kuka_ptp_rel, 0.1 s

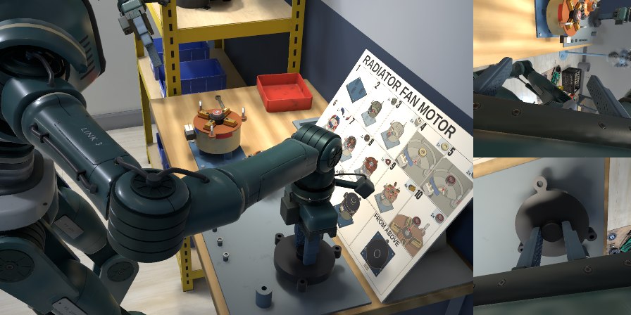R joints 75 69 -86 100 -97 81 -148, 440 -378 65, 0 0 -100, -1 -100 0, 30. L joints 128 113 -131 134 -59 64 -172, 290 246 178, 19 -79 -59, -24 -62 75, 110. Torso joints 427. Base. Camera 139 -965 711, 24 78 -57, 96 -29 1

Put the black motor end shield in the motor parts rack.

R: PTP_REL {A1 -0.46, A2 -0.35, A3 -0.18, A4 -0.46, A5 -0.27, A6 -0.58, A7 -0.04}
R: GRIP(11.0)
